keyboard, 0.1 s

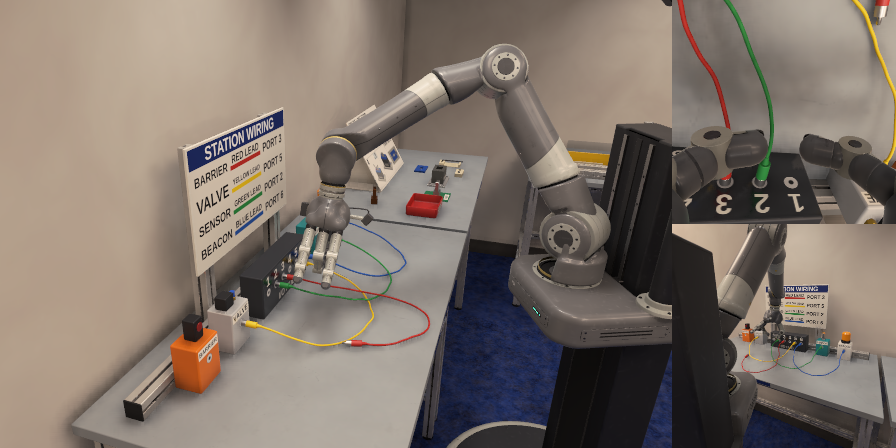R -33 582 1104, -14 97 -18, -13 -19 -97, 22, tips 0 -24 158, 30 122 160, 0 21 160, -30 124 158. Base. Camera 699, 0 39 92, 100 -1 0

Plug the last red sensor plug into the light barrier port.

> d15 f4 s23 i1 q1
